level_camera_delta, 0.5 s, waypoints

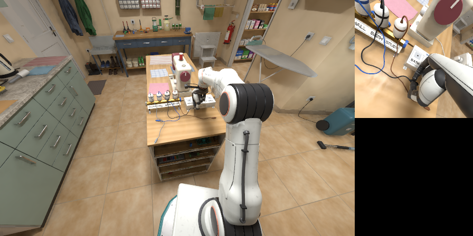R 142 616 664, 4 94 -33, -8 33 94, 0, tips 25 52 154, 26 78 157, 10 64 89, -14 61 80, -31 60 73. Camera 686, 0 74 68, 100 0 0

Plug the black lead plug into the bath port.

R499525429515565483501t501506498i501494497m500500500r500500499l501500500
